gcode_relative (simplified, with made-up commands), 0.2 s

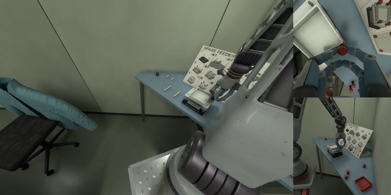R 557 -349 111, 0 0 -100, -14 -99 0, 19, tips 18 -17 146, 18 18 147, -18 6 143, -18 -6 143. Base. Camera 307 166 527, 66 -21 -73, -30 -95 0

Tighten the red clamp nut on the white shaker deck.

G91 G1 X2.6 Y6.6 Z0.9 A-0.1 B-0.5 C-23.9 S4.5
